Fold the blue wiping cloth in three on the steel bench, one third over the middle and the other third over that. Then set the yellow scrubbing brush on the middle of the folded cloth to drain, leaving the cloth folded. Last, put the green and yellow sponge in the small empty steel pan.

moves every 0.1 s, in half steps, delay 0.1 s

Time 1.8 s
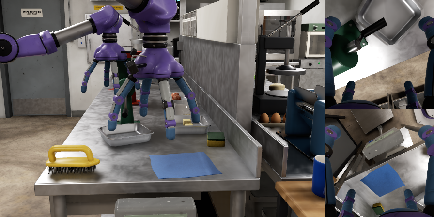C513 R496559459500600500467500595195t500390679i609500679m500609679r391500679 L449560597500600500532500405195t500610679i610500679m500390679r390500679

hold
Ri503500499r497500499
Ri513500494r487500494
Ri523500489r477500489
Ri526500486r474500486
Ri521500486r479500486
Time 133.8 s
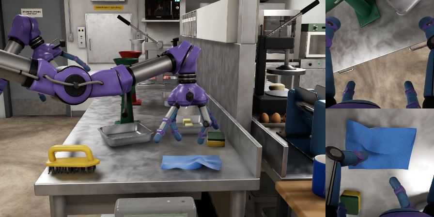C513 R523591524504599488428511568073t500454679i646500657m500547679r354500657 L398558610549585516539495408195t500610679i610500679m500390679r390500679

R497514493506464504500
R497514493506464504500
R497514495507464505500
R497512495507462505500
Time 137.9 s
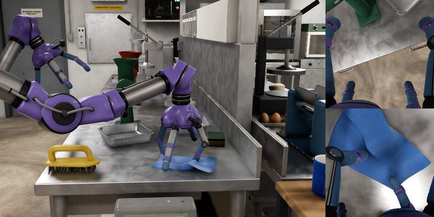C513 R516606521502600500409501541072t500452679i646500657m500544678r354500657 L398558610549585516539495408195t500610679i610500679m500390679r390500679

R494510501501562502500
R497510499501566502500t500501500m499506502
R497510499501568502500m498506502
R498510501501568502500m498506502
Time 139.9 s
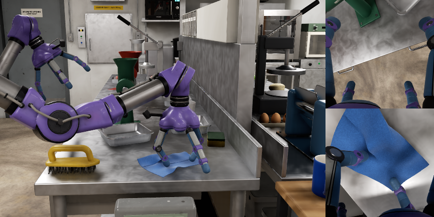C513 R514606513500600500588499547074t500454678i646500657m499548679r354500657 L398558610549585516539495408195t500610679i610500679m500390679r390500679

R500510440500540500500t500496502
R501510437500538500500m500499500
R499510438500536500500
R500510440500534500500m501499500
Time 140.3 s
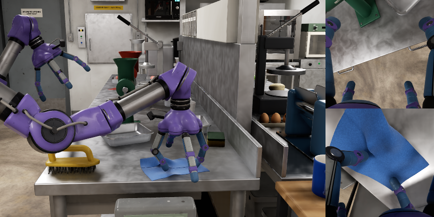C513 R514606501501600500598499519073t500454679i646500657m499547679r354500657 L398558610549585516538495408195t500610679i610500679m500390679r390500679

R501510446500532500500
R502510453500526500500t500496501
R500510462499518498500
R499508474499512498500m500501500
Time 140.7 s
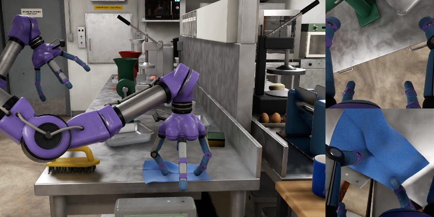C513 R515606490500600501600500496074t500453679i646500657m500546679r354500657 L398558610549585516538495408195t500610679i610500679m500390679r390500679

Rm499501500
Rt500498501
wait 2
Rt500499501
hold
Rt500496501m500504500
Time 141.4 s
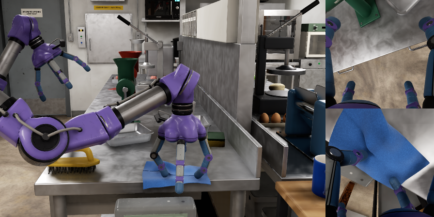C513 R514606487500600501600500491074t500452679i646500657m500546679r354500657 L398558610549585516539495408195t500610679i610500679m500390679r390500679

R501502497m500504499
R501492497m500504499
R499478498t500497500m500501500
R499470498t500500499
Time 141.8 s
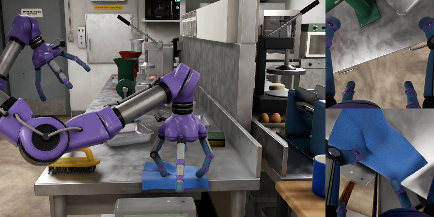C513 R515605487500600500600500491082t500449680i646500657m500550678r354500657 L398558610549585516539495408195t500610679i610500679m500390679r390500679

R500480500t500502499
Rm500499500
hold
hold
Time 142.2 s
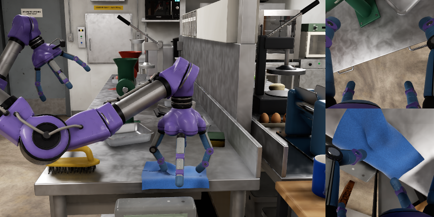C513 R515601487501600500600499491080t500450679i646500657m500550679r354500657 L398558610549585516539495408195t500610679i610500679m500390679r390500679

hold
R500498500500496500500t500502500
R499490498498482501500t500512500m500489500
R499480494498466501500t500512500
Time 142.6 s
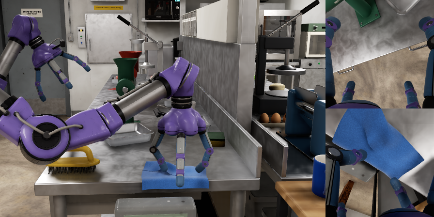C513 R514601487501600500600499494078t500452679i646500657m500549679r354500657 L398558610549585516539495408195t500610679i610500679m500390679r390500679

R502474490500454500500t500513500m500488500
R503474488500448500500t500513500m500488500
R504480485505448497500t500513500m500488500
R506486484513448494500t500506500m500488500
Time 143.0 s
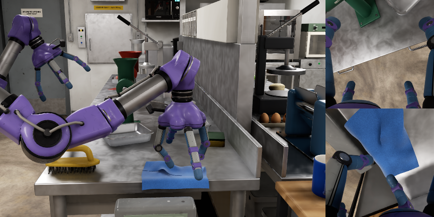C513 R515596485501600500596499528044t500470679i646500657m500534679r354500657 L398558610549585516539495408195t500610679i610500679m500390679r390500679

R505494482521450492500t500504500m500495500
R504496485524452491500
R503500483526452490500t500505498i498500502m500495498r502500502
R504502480528452489500t500501499i499500500m500499499r500500501
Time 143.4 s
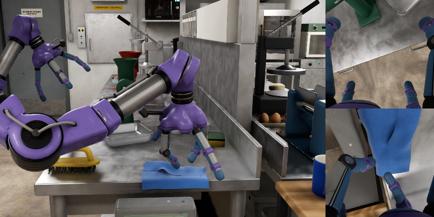C513 R516595482504599513581489557031t500475679i646500657m500527679r354500657 L398558610549585516538495408195t500610679i610500679m500390679r390500679

R507502481529452491500t500503498i498500501m500495498r502500502
R507504481529452491500t500498501i501500499m500500501r500500499
R507506481529452491500
R507510481528454489500t500498501r495500496
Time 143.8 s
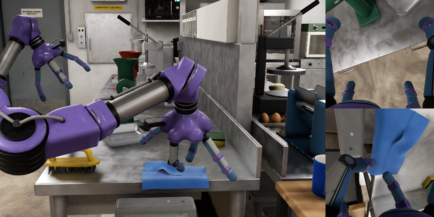C513 R517595479503594534555470578025t500478678i645500658m500523678r357500660 L398558610550585516538495408195t500610679i610500679m500390679r390500679

R507516481532458484500r495500496
R506524480537464480500
R503532479539468479500r498500498
R502538481539470479500
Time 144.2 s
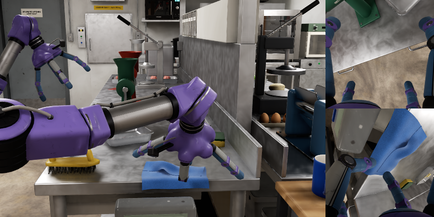C513 R517598476499584554524448582028t500476679i646500657m500524679r355500658 L398558610550585516538495408195t500610679i610500679m500390679r390500679

R505538482537474480500
R504534485533478482500
R500522491522486490500
R501510497507496497500
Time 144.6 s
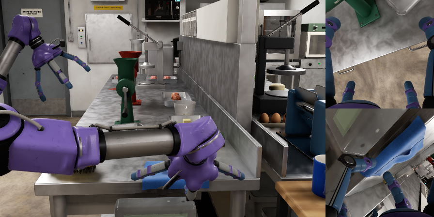C513 R518605473496566575497425566028t500476679i646500657m500524679r354500658 L398558610549585516539495408195t500610679i610500679m500390679r390500679

R500502500
hold
Rt500495500m500505500
R499500507488500499500t500493500m500507500
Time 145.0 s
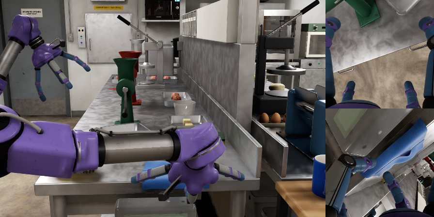C513 R518606473496565576496424565029t500476679i646500657m500524679r354500658 L398558610549585516539495408195t500610679i610500679m500390679r390500679

R499502516478500500500m500506500
R499504521472500498500
R499508521472500498500
R499512516477500498500
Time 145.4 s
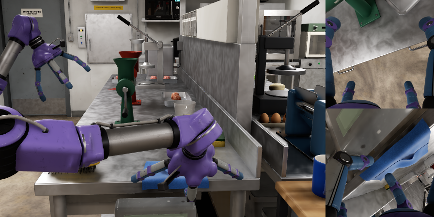C513 R518607476497576565495435576042t500469679i646500657m500531679r354500658 L398558610549586516539495408195t500610679i610500679m500390679r390500679

R500518513482500500500
R500514509
hold
hold
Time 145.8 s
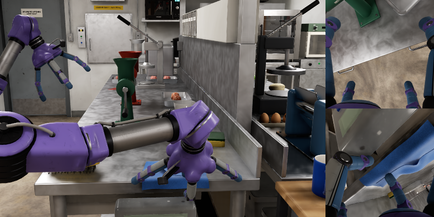C513 R518610478497582557495443582042t500469679i646500657m500531679r354500658 L398558610549586516539495408195t500610679i610500679m500390679r390500679

hold
hold
R500502500
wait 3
R500502500
R499502503t500499501
R500502504
R500502509
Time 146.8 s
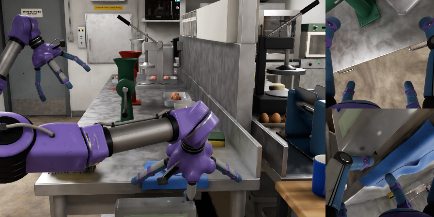C513 R518610478497582557495443582041t500470678i646500657m500531679r354500658 L398558610549585516539495408195t500610679i610500679m500390679r390500679

R500502509t500498501
R500502509
R499502507t500498501
hold
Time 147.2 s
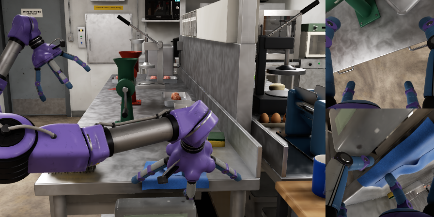C513 R518610480497582557495443582041t500470679i646500657m500531679r354500658 L398558610549585516539495408195t500610679i610500679m500390679r390500679

Rt500497501
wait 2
R500502496
R501502488
R500502487t500497501
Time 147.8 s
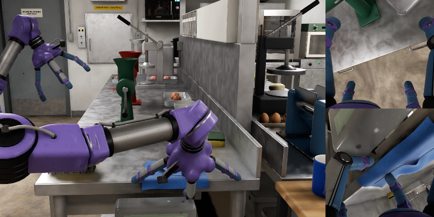C513 R518610480497582557495443582041t500470679i646500657m500531679r354500658 L398558610549585516539495408195t500610679i610500679m500390679r390500679

R501504488
R501504493t500496502
Rt500495502
R501502497t500494502
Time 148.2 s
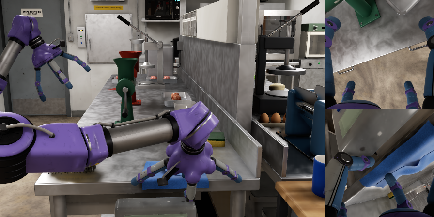C513 R518611478497582557495443582039t500472678i646500657m500531679r354500658 L398558610549585516539495408195t500610679i610500679m500390679r390500679

hold
Rt500493503
Rt500493503
R500504500
R500506500t500492503
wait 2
Rt500491504
R501504502
R500506504t500490504
R500506509
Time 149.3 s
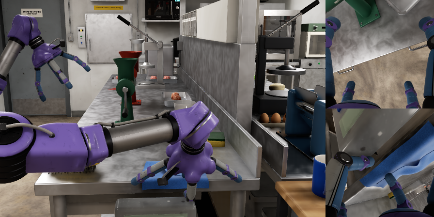C513 R518610478497582557495443582040t500471678i646500657m500531679r354500658 L398558610549585516539495408195t500610679i610500679m500390679r390500679

R499506512500500500500
R499506512
R500506509
R500506504t500491503
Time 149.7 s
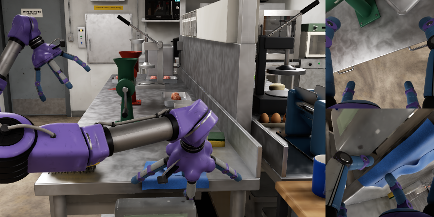C513 R518610479497582556495443582042t500469679i646500657m500531679r354500658 L398558610549585516539495408195t500610679i610500679m500390679r390500679

hold
Rt500492503
hold
R500506500500500500500
R503498496493500499500t500493503
R503492492484502499500
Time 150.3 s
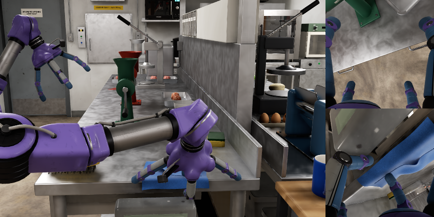C513 R518610480497583556495444582043t500468679i646500657m500531679r354500658 L398558610549585516539495408195t500610679i610500679m500390679r390500679

R505494491475500499500
R505500496471500500500t500497501
R504502498480500501500
Rt500501500
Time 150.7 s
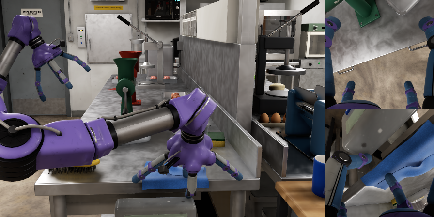C513 R518609478498590543495457590048t500463681i646500657m500531679r354500658 L398558610549586516539495408195t500610679i610500679m500390679r390500679

R501502497497500499500t500505498
R501502502t500506498
Rm500499500
Rt500502499
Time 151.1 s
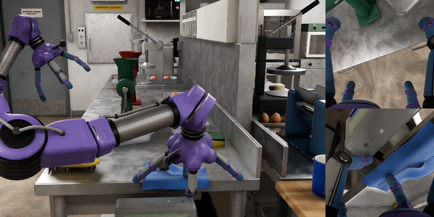C513 R519609478498592539495461592044t500467680i646500657m500531679r354500658 L398558610549585516539495408195t500610679i610500679m500390679r390500679

hold
R500504500
hold
Rm499499500
hold
R500506500
R499506503
R499504507
R500504509
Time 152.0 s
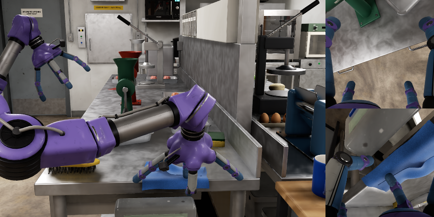C513 R519610478498592540495460592041t500469679i646500657m500530678r354500658 L398558610549585516539495408195t500610679i610500679m500390679r390500679

R500506509m499500501
R500506509m499501501
R500504509m499502502
Rm500503502
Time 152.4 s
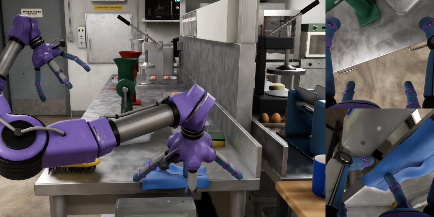C513 R519609479498592540495460592039t500469679i646500657m500528678r354500658 L398558610549585516539495408195t500610679i610500679m500390679r390500679

Rm500504502
Rm500505503
hold
Rm500506503
hold
